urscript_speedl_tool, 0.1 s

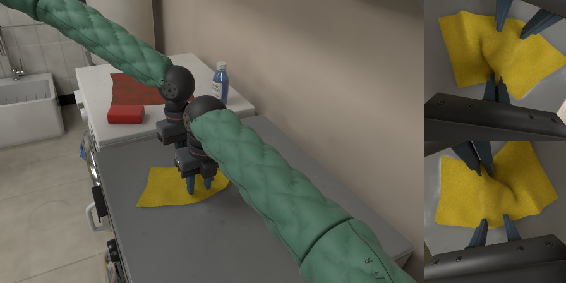R -16 530 565, -6 99 12, 89 0 45, 34. L -58 529 658, 7 99 -12, -87 0 -50, 4. Camera 560, 2 58 82, 100 -3 0

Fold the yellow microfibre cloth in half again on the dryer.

speedl(in_tool([0.027, -0.002, 0.027, 0.00, 0.00, 0.00]), a=5) # right
rq_move(176) # right
speedl(in_tool([-0.032, 0.001, -0.007, 0.00, 0.00, 0.00]), a=5) # left
rq_move(255) # left
